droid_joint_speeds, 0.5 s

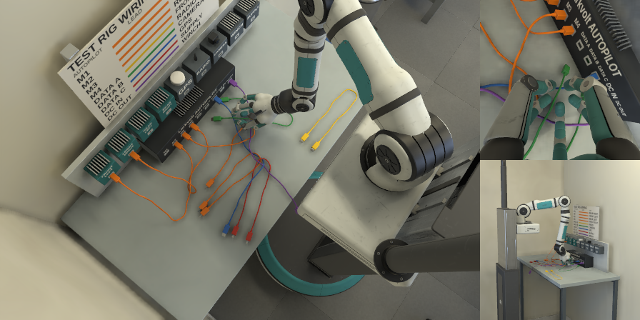R joints 22 70 121 -50 -56 96, 495 -6 897, 62 43 -66, 38 -90 -23, 32, tips 0 -24 146, 23 -7 147, 14 19 146, -14 19 147, -23 -7 146. Torso joints 918. Base. Camera 192 420 2126, 16 -24 -96, -79 -61 2

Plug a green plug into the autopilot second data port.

[0.00, 0.04, -0.04, 0.00, 0.00, -0.01, 0.82, 0.000, 0.004, -0.001, -0.008, 0.001, 0.000, -0.002, -0.005, 0.000, 0.003, -0.004, 0.000, 0.004, 0.001, 0.000, 0.000, 0.000, 0.000, 0.000]
